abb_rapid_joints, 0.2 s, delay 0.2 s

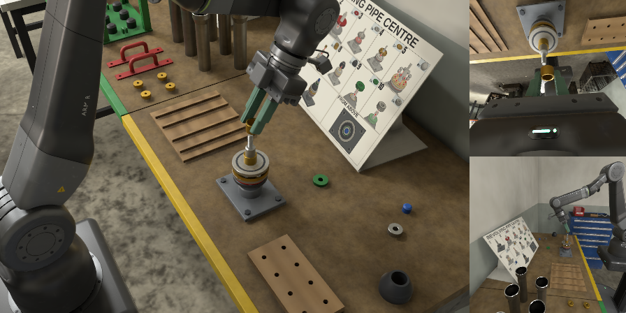R joints -9 36 75 5 99 9, 483 23 202, -50 0 -87, 0 -100 0, 25. Torso joints 480. Base. Camera 114 -599 809, 34 64 -69, 87 -48 -2
MoveAbsJ [-9.4,36.1,74.9,4.8,98.6,8.8], vmax, fine, tool0;
g_MoveTo 25.1;
Set_torso [480.0];
Set_base [0.0,0.0,0.0];

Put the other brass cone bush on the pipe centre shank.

MoveAbsJ [-10.1,37.2,76.5,5.3,95.8,9.3], vmax, fine, tool0;
g_MoveTo 14.7;
Set_base [-0.1,0.1,0.0];
